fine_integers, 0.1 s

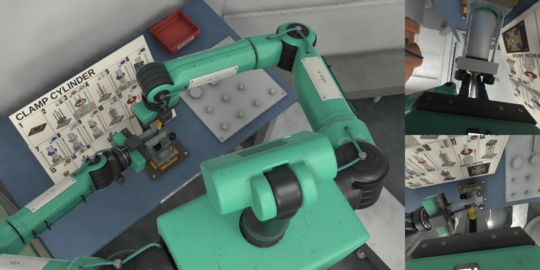R 480 17 217, 0 0 -100, 21 -98 0, 19. L 481 17 154, 25 -94 -21, 97 26 0, 13. Base. Camera -90 230 1436, 36 -22 -91, -46 -89 4
48016,1725,21733,-31207,-3237,8,1909,48107,1687,15368,11431,14950,-9275,1306,0,0,0

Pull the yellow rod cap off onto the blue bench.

48008,1721,21737,-31206,-3236,-9,1140,48101,1688,15225,11433,14933,-9265,0,-1,22,2
